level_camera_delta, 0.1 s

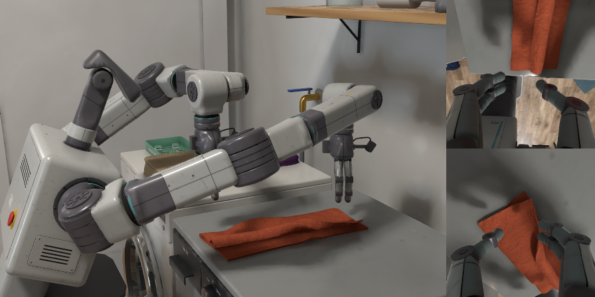R 285 489 1311, 1 99 -13, -8 -13 -99, 56, tips 0 -37 145, 12 36 146, -12 36 147. L -42 445 1235, 0 100 0, 40 -1 -92, 50, tips 0 34 145, 12 -33 146, -12 -33 146. Camera 578, -1 27 96, 100 2 0

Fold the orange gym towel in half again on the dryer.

R501504501502456507501t500499500i500501500m500500500 L500501500500500500501t500500500i500499500m500500500
